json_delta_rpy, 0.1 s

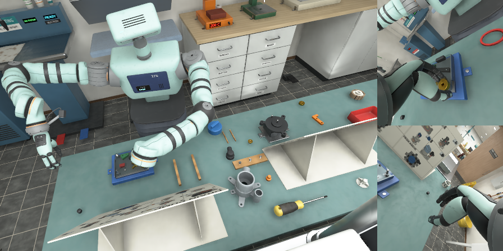R 528 -319 154, 0 0 -100, 99 17 0, 35, tips 12 16 105, 18 63 105, 3 63 106. L 526 -35 58, 0 0 -100, 74 67 0, 36, tips 13 -14 105, 18 -63 105, 3 -62 105. Base. Camera 973 164 738, -67 0 -74, 9 99 -8

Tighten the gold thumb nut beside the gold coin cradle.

{"right": {"grip": 0.43}, "left": {"rotation": {"roll": 0.0, "pitch": 0.1, "yaw": 5.9}}}
